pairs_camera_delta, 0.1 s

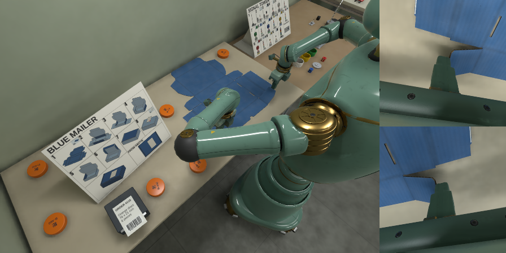R 450 -214 1115, 0 54 84, 75 -55 36, 0. L 139 13 961, -2 56 83, 75 -54 39, 0. Base. Camera 868, 1 -55 -83

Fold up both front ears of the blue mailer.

R: position x=+14 y=+7 z=+32 rotation rx=-0.5 ry=-0.5 rz=+0.2 | L: position x=-14 y=+26 z=+19 rotation rx=+0.6 ry=+0.4 rz=-0.4 grip=+1 | base forward=+0 left=+0 turn_left=+0.0
